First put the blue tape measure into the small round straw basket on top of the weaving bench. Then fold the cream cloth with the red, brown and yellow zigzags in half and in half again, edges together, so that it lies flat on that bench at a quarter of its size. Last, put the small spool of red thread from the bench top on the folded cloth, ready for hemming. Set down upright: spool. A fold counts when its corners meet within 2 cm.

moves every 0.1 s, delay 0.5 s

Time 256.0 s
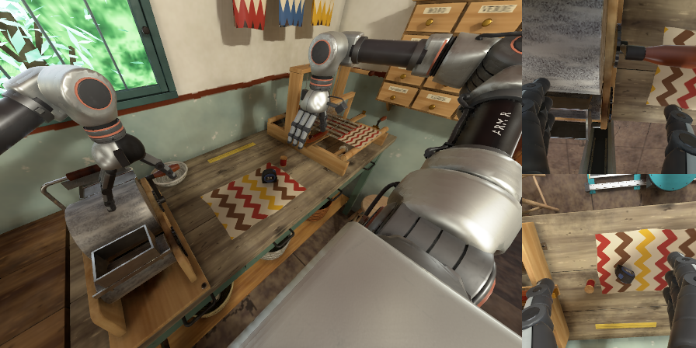C541 R544574384500600500423500437126t500425645i523574647m500574647r477574647e611518334 L424582330500600500577500564126t500576645i523426647m500426647r477426647e386550261 E460542

hold
R501501500
R503503503499498502500
R506507506499496505500e507510498
R509513510499493508500e511515497
R511519514499490511500e514524498
R511526516499487513500e514530499
R507532518500484515500e512535501
R501537518502481516500e509541504
R493541518505479516500e505543506
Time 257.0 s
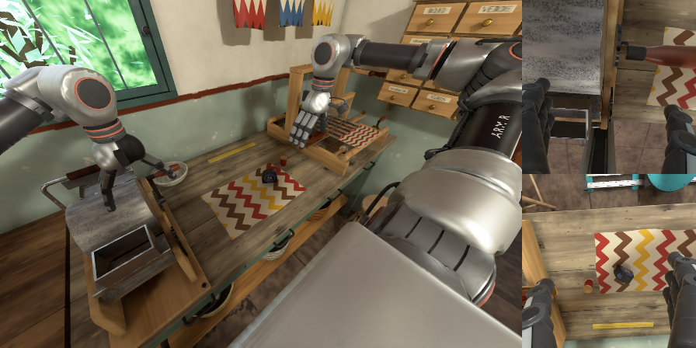C541 R545575385496600499425497434126t500425645i523574647m500574647r477574647e612521334 L424582330500600500577500564126t500576645i523426647m500426647r477426647e386550261 E460542

R485543518507477516500e498543511
R478542516508477515500e492538514
R472539515509477513500e489534515
R469534513511478511500e485529516
